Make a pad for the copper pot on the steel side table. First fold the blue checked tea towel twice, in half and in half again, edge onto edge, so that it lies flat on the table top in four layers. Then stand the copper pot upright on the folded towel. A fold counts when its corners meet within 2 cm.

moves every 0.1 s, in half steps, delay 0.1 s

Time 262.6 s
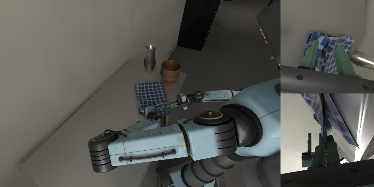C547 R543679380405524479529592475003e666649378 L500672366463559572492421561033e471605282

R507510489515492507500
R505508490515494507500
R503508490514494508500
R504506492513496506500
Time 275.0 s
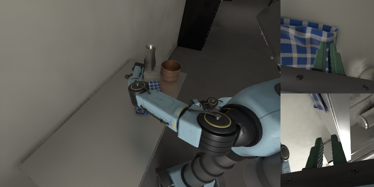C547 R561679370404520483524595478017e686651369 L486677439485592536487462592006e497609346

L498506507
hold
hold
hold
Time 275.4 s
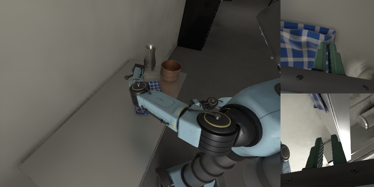C547 R561679370404520483524595478017e686651369 L485678440485591538488461591006e497610347

L500502500
L498508501
L498512501
L498512501
L500512500
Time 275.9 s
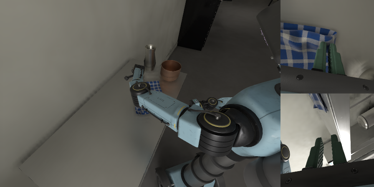C547 R561679370404520483524595478017e686651369 L485680440485591538488460591006e498611347

L501512497
L501512497
L499512498
L500510500
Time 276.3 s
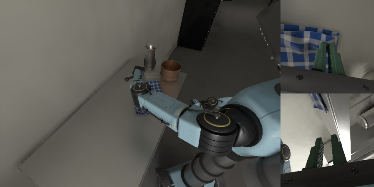C547 R561679370404520483524595478017e686651369 L485682440485591537488461591006e499612347

L500510500
L500510500
L500510500
L498512501
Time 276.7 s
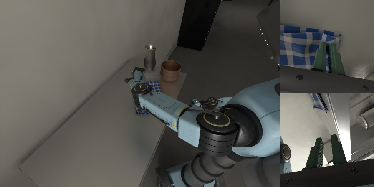C547 R561679370404520483524595478017e686651369 L485684440485591538488460591006e500613348

L497512499500500500497
L500512500
L500512500500500500508
L502512499
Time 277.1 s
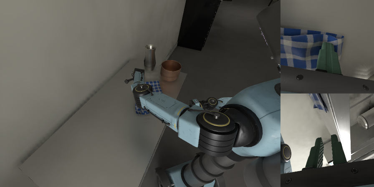C547 R561679370404520483524595478017e686651369 L485687440485591538488460591001e501614348

L500500500
L499502498
hold
hold
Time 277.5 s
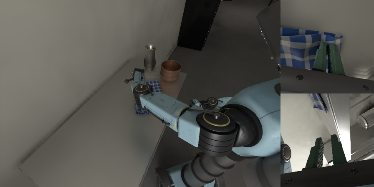C547 R561679370404520483524595478017e686651369 L485686440485591538488460591006e501614348

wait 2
L499500498
L499494498
L499486498
L501476497
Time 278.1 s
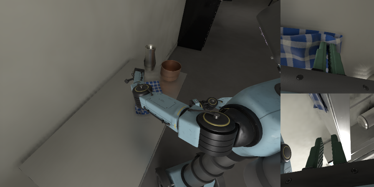C547 R561679370404520483524595478017e686651369 L485685440485591538488461591006e500614347

L502468495
L502464493503500501500
L501460491
L500458487502500499505
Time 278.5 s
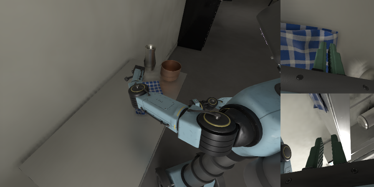C547 R561679370404520483524595478017e686651369 L485677438484591539488459591006e495610344

L497458475502500499500
L496458461503500501508
L498458448505500502500
L498458437505500502507
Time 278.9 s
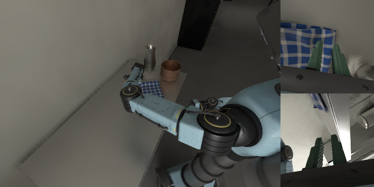C547 R561679370404520483524595478017e686651369 L485668430483590541488457589019e485606334

L496462427505498502500
L494464421505498502507e453474424
L492468415503500503500
L492474415503500503508
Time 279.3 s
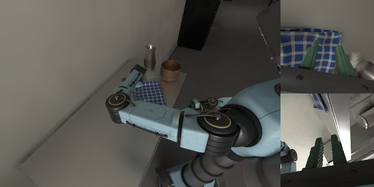C547 R561679370404520483524595478017e686651370 L484660413480587544489453588033e475601317

L492480420504500500500
L489484423504500500507
L491484422505498502500
L492484420503498503507
